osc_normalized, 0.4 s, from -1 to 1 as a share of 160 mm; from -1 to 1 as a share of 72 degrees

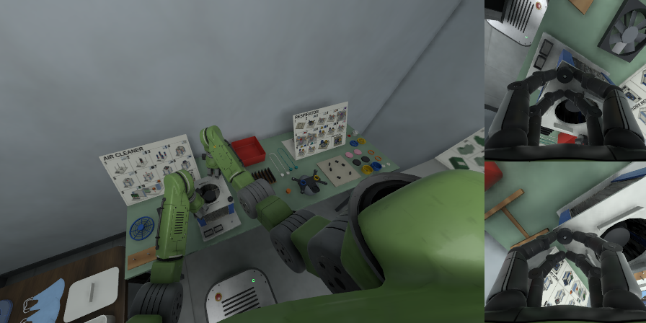R 613 -69 174, 3 6 -100, -91 42 0, 22, tips 18 -19 147, 18 19 146, -18 7 147, -18 -7 147. L 443 51 174, 4 -6 -100, 83 55 0, 23, tips 19 19 146, 18 -20 147, -18 -8 147, -18 6 147. Base. Head -21 52. Camera 105 -27 888, 58 -22 -79, -35 -94 0

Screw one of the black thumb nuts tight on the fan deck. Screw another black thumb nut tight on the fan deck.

[0.033, -0.017, -0.003, 0.000, 0.002, -0.268, 0.97, -0.001, 0.214, -0.117, 0.000, -0.279, -0.175, 0.000, -0.244, -0.207, 0.000, 0.246, -0.207, -0.029, -0.019, -0.004, 0.001, 0.002, -0.264, 0.97, 0.000, -0.189, -0.096, 0.000, 0.265, -0.150, 0.000, 0.228, -0.178, 0.000, -0.249, -0.192, 0.000, 0.000, 0.000, 0.000, 0.000]
